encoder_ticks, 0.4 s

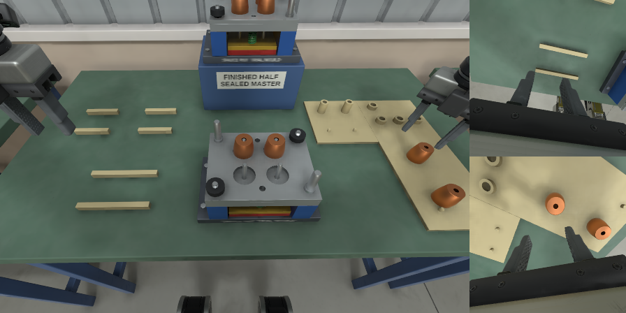R joints 108 70 -115 95 -84 82 73, 434 -400 90, 0 1 -100, -76 -65 0, 56. L joints 129 68 -120 118 -75 90 45, 370 300 173, 0 0 -100, 0 -100 0, 43. Torso joints 381. Base. Head 0 52. Camera 115 0 419, 62 0 -79, 0 -100 0
3282,2846,743,3131,1092,2985,2876,56,3513,2827,683,3386,1196,3067,2563,43,381,0,0,2048,2049,2639

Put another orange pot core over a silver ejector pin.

3256,2855,733,3051,1089,2958,2787,56,3514,2826,683,3385,1196,3068,2563,43,381,0,0,2048,2048,2639
